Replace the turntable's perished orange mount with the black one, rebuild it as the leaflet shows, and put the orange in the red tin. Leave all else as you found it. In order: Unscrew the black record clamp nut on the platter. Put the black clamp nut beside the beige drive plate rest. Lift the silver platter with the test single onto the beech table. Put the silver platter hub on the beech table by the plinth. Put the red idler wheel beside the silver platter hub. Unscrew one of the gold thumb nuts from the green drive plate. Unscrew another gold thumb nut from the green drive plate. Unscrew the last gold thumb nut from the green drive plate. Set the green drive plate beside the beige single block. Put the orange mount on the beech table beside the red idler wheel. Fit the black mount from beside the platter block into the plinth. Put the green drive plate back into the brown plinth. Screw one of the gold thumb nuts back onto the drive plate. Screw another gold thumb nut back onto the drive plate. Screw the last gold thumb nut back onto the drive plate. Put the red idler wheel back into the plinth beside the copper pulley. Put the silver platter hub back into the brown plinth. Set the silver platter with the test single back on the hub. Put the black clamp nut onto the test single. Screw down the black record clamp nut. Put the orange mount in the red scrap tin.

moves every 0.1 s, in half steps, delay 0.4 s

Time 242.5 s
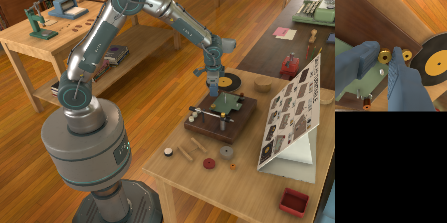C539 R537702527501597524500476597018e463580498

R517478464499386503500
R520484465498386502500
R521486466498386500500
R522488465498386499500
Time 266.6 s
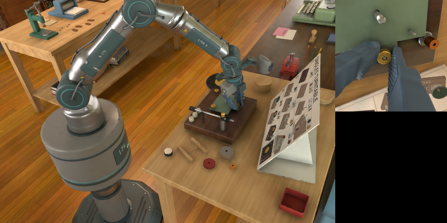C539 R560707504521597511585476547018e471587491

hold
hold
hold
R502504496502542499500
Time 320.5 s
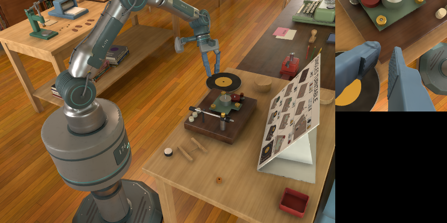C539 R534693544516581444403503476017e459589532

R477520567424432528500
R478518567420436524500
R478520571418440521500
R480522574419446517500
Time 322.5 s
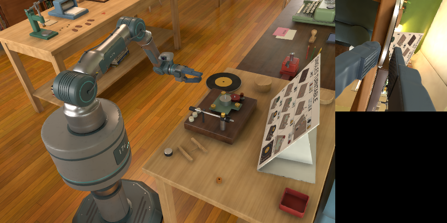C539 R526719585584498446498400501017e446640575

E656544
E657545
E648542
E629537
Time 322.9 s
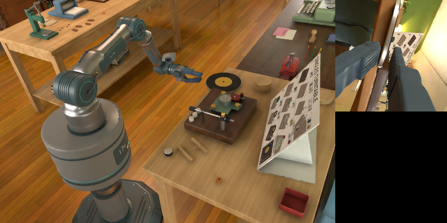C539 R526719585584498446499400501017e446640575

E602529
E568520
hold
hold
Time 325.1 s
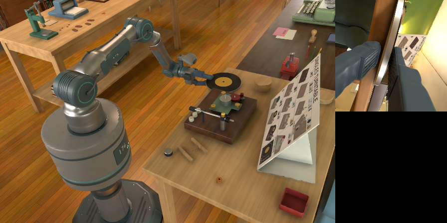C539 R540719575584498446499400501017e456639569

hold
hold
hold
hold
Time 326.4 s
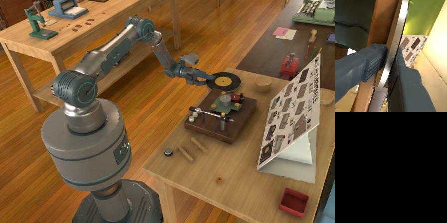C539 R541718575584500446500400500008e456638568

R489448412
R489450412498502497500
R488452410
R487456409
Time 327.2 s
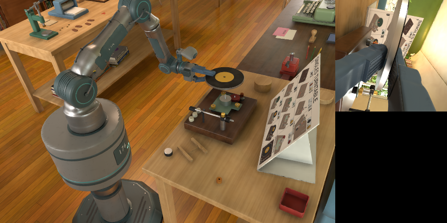C539 R538695547585499447500400501008e458608554

R487496423
R490510450
R495522477
R497516495
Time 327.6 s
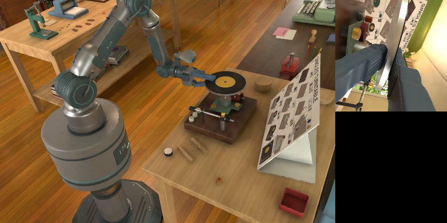C539 R536689525585499447500400501008e461598541

R497504499
hold
hold
hold
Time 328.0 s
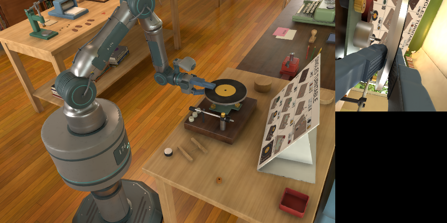C539 R535692516584499446499400501008e464600539

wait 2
R499496498
R499498498
R499506498
R497510499
R497508499
hold
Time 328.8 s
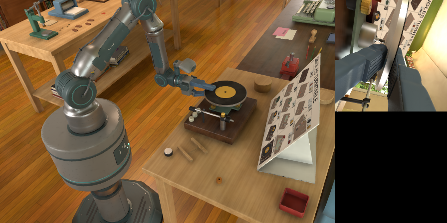C539 R535693516584499446500400501008e464601540

hold
hold
R499496498
R499502498
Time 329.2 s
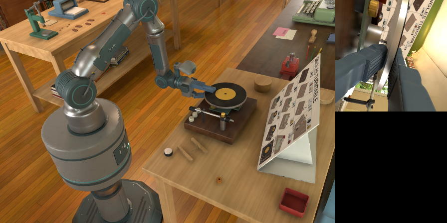C539 R535695517584499446500400501008e466603541

R499510498
R497514499
R496512498
R497506499
hold
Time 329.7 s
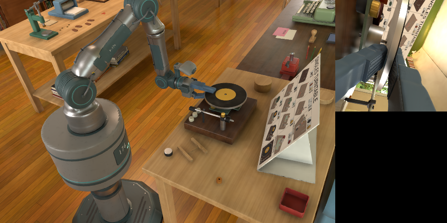C539 R535696516584499446500400501008e466603541

hold
hold
R497496499499500498514
R497494499499500498509
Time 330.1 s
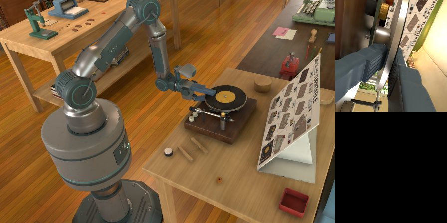C539 R535699516584498446499400501008e467607542

hold
hold
R499498498
hold
hold
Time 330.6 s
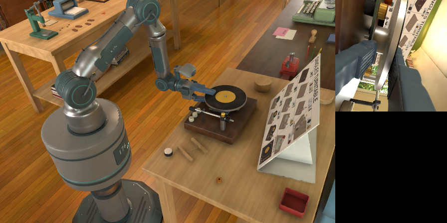C539 R535699517584498446498400501021e467607542

hold
R498494497
R494494499
R480494510
R462496522
R448496531
R445490533
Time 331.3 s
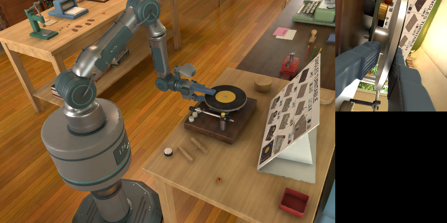C539 R535698516584498446498400502017e467606542

R457450525
R470408512503502501500
R471402488515510498500
R467424467526522495500
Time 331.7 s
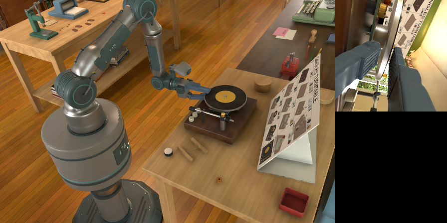C539 R527698522584498446498400502017e461605548

R460460445535536498500
R454486429546550501500
R453500422551558500500
R453502421557560497500
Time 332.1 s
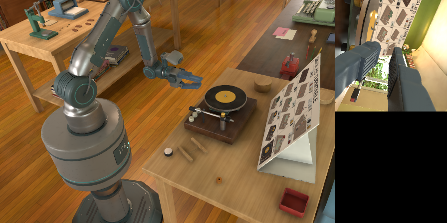C539 R520684523583500444498400497017e451592544

R451502424559564496500
R450502427561568491500
R450504430561572487500
R450504431561574486528
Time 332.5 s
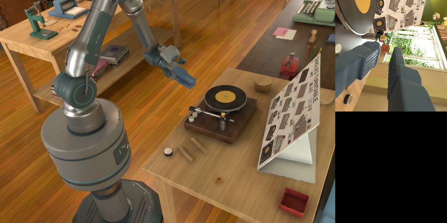C539 R511679510561521423492406468017e445579533

R450504431562578482500
R450504433559580479500
R451504436555584477500
R455504439551586475500
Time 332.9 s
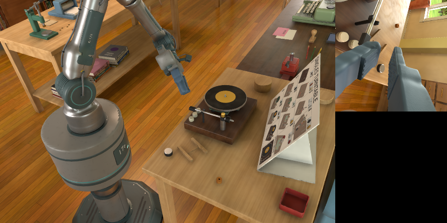C539 R501680494524554420463428441017e439568515

R458504439547588472500
R458504436543590470500
R458504437540592469500
R462506438534592471500
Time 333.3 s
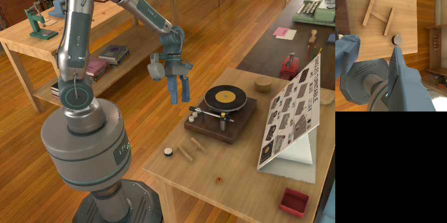C539 R491682480494584446421463451045e430561497

R467518445527584479500
R473534455522568489500
R483560474515542505500
R490580490511516517500
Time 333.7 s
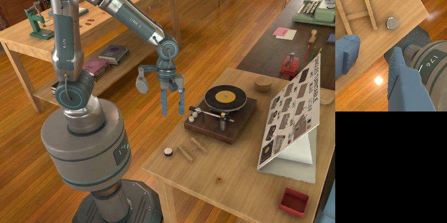C539 R483683467491598483401492506045e418557485

R496590500
R497588502500500504500
R495578503
R497564502
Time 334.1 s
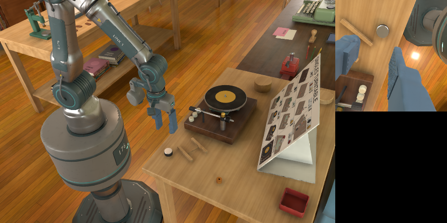C539 R477693457494600505416492554045e425559476

R498536501
R498510501
hold
hold
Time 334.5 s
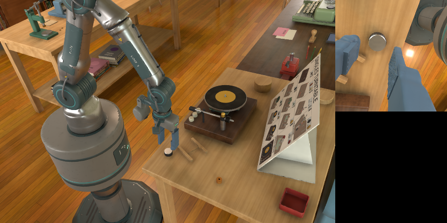C539 R477710457490599507417488554045e438565471

hold
hold
R499498503
hold
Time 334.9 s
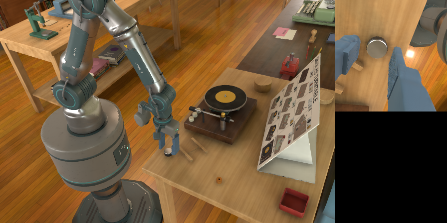C539 R477715457490599507417488554045e442567469

R499500503
hold
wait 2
R497506499
R496518498
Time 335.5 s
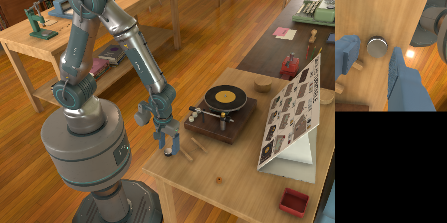C539 R477715457490599507417488554045e442567469

R498524497
R499522498500500500496
R498514501
R500506500500500500492
R500502500
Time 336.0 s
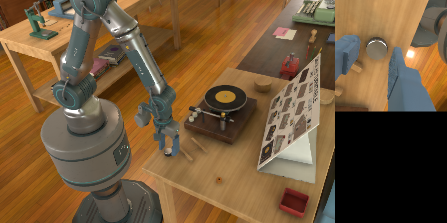C539 R477717457490599507417488554045e444568469

R502500499500500500490
R502500499
R502498499
hold
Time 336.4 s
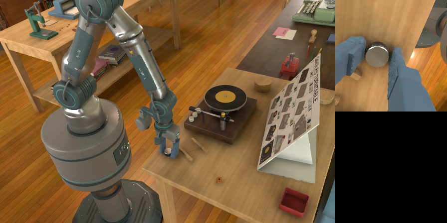C539 R477721457490599507417488554037e447570467

hold
R497498499500500500490
hold
hold
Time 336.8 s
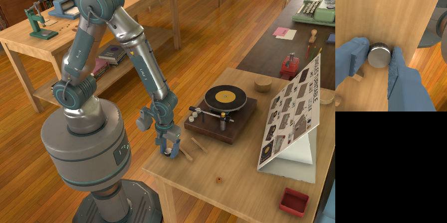C539 R478721456490599507417487554033e448571467

hold
R498492501
R502482503499496498500
R514456515499484498500
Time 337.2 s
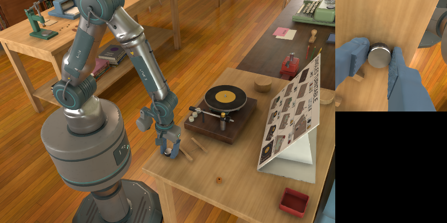C539 R478721456489599507417487554032e448571467

R530432526500470500500
R550420538500452500500
R566424548500440500500
R573430554500432500500
R578436557500430502500
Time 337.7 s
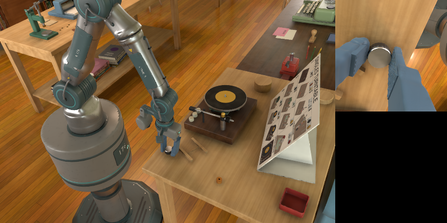C539 R479717457490599506414488550032e445568469

R581446560502426500500
R586456562502422500500
R588472566502418498500
R591484568501416498500
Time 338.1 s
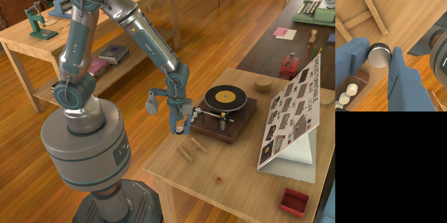C539 R494699468488599500401488504032e440564481

R591492567501416498500
R592492568501416498500
R593494566501414499500
R591494565502416499500
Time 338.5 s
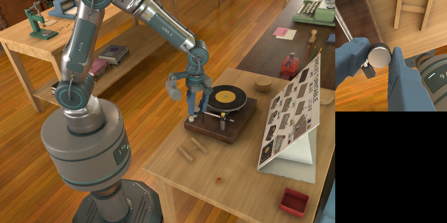C539 R510692480488599494412487455032e445567486

R582494558501426497500
R567498548501438497500
R542514529502460498500
R519528513502480498500
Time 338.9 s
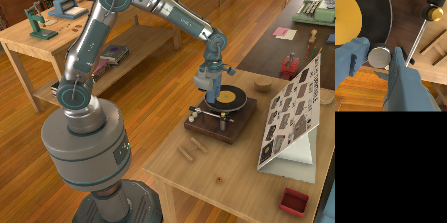C539 R531690495494599489456487411032e456573493

R506522502
R500506498
hold
hold
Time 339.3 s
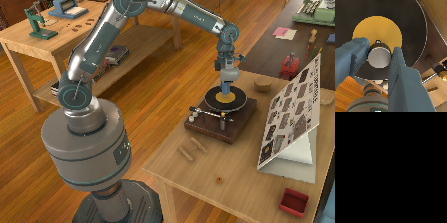C539 R546692506499599487502487401032e465581499

hold
hold
R496496498
R496496496
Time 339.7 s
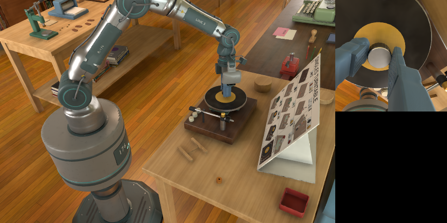C539 R546694506500599488503488401032e465582499

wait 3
R496498500
R496502500
R498506500
R498512500
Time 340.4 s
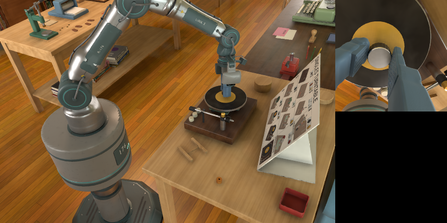C539 R546694505500599488503488401032e465581499

hold
hold
hold
hold
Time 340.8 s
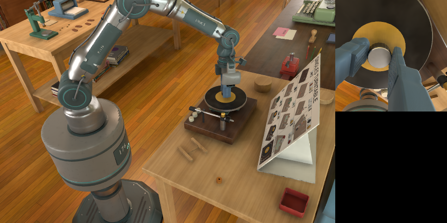C539 R546696506500599488503488401032e466582499

hold
R496502500
R496506500
R496506500
R496500500500500500515
R496498498500500500505
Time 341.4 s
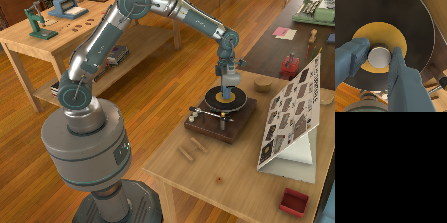C539 R546697506500599488503488401032e466582499

R496496496
hold
R498498498502500500482
R498500500
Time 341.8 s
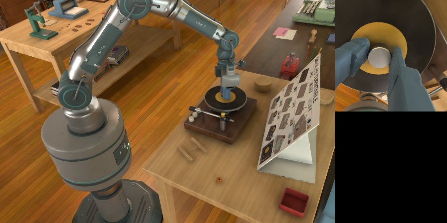C539 R546698506500599487503487401032e466582500

R496500502500508500500
R490500502500548500500
R484500504500594500500
R483500508500618500490
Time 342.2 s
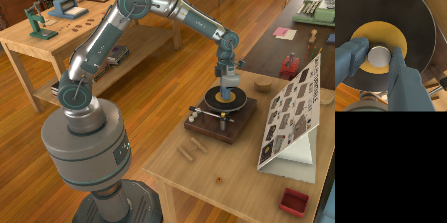C539 R546698505500599488503488401033e466582499

R484500509500622500500
R487500513500620500500
R490500515500620500500
R493500517500622500500
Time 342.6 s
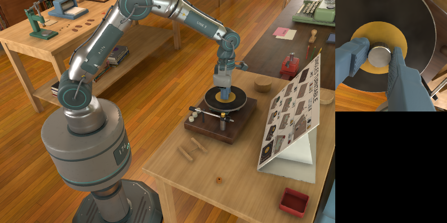C539 R544698506495599489458488410032e467583499

R497500518501622498500
R502500516500622500500
R505500516502620500500
R509500514502620499500
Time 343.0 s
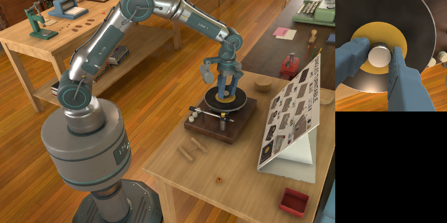C539 R541698509488599498402488487032e468584498

R512500512500620500500
R514500506500620500500
R515500503501622498500
R515500499501622498500
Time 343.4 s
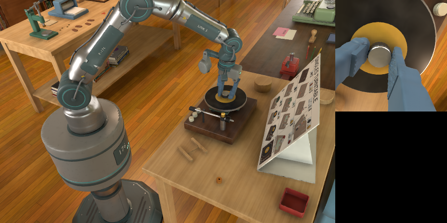C539 R542698513490599507421488560032e468584497

R517500496500620498500
R513500491500620500500
R513500488500620500500
R510500485499620498500
